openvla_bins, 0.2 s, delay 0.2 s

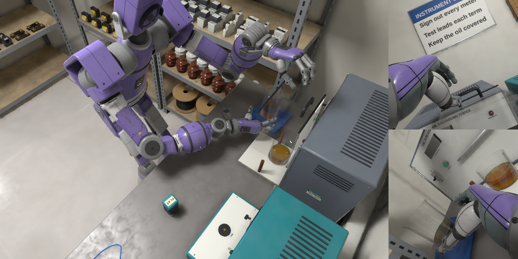R 299 -67 1232, 62 -53 58, 78 49 -38, 96, tips 15 -12 123, 21 106 124, 4 106 126, -12 107 122. L 327 -144 882, 42 89 15, -53 11 84, 32, tips 15 -23 124, 22 -69 125, 4 -70 125, -13 -69 122. Camera 1845, 0 -61 -79

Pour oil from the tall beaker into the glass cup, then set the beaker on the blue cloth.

127 129 127 128 128 128 255 128 128 128 128 128 128 128 128 128 128 128 128 128 127 128 128 128 128 78 128 128 128 128 128 128 128 128 128 128 128 128
